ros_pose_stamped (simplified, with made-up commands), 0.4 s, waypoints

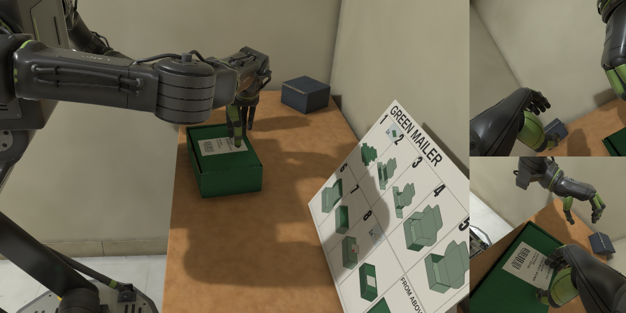R 474 70 897, 0 -16 -99, -6 99 -16, 50, tips 15 15 124, 21 80 125, 4 81 125, -12 81 122, -28 83 110. L 485 268 950, 81 11 -58, -57 -8 -82, 52, tips 15 -14 124, 21 -80 125, 4 -80 126, -12 -80 122, -27 -82 109. Base. Camera 365 -867 1422, 10 85 -52, 99 -10 2
right_pose: {position: {x: 0.4735, y: 0.0698, z: 0.8973}, orientation: {x: 0.031, y: -0.996, z: 0.080, w: 0.002}}
right_gripper: {position: 0.0504}
right_thumb: {thumb_x: 0.0153, thumb_y: 0.0147, thumb_z: 0.1243}
right_index: {index_x: 0.0210, index_y: 0.0796, index_z: 0.1252}
right_middle: {middle_x: 0.0042, middle_y: 0.0807, middle_z: 0.1253}
right_ring: {ring_x: -0.0123, ring_y: 0.0810, ring_z: 0.1219}
right_little: {little_x: -0.0278, little_y: 0.0833, little_z: 0.1095}
left_pose: {position: {x: 0.4847, y: 0.2681, z: 0.9499}, orientation: {x: -0.669, y: 0.584, z: -0.304, w: 0.345}}
left_gripper: {position: 0.0519}
left_thumb: {thumb_x: 0.0150, thumb_y: -0.0135, thumb_z: 0.1242}
left_index: {index_x: 0.0207, index_y: -0.0804, index_z: 0.1250}
left_middle: {middle_x: 0.0039, middle_y: -0.0804, middle_z: 0.1256}
left_ring: {ring_x: -0.0123, ring_y: -0.0804, ring_z: 0.1221}
left_little: {little_x: -0.0274, little_y: -0.0825, little_z: 0.1094}
base: {forward: 0.0000, left: 0.0000, turn_left: 0.000}

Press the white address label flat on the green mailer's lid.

right_pose: {position: {x: 0.4737, y: 0.0688, z: 0.8855}, orientation: {x: 0.031, y: -0.997, z: 0.078, w: -0.001}}
right_gripper: {position: 0.0520}
right_thumb: {thumb_x: 0.0154, thumb_y: 0.0138, thumb_z: 0.1243}
right_index: {index_x: 0.0210, index_y: 0.0801, index_z: 0.1253}
right_middle: {middle_x: 0.0042, middle_y: 0.0803, middle_z: 0.1253}
right_ring: {ring_x: -0.0123, ring_y: 0.0808, ring_z: 0.1218}
right_little: {little_x: -0.0278, little_y: 0.0833, little_z: 0.1096}
left_pose: {position: {x: 0.4843, y: 0.2660, z: 0.9512}, orientation: {x: -0.669, y: 0.584, z: -0.304, w: 0.346}}
left_gripper: {position: 0.0515}
left_thumb: {thumb_x: 0.0150, thumb_y: -0.0143, thumb_z: 0.1250}
left_ring: {ring_x: -0.0123, ring_y: -0.0808, ring_z: 0.1219}
left_little: {little_x: -0.0275, little_y: -0.0826, little_z: 0.1094}
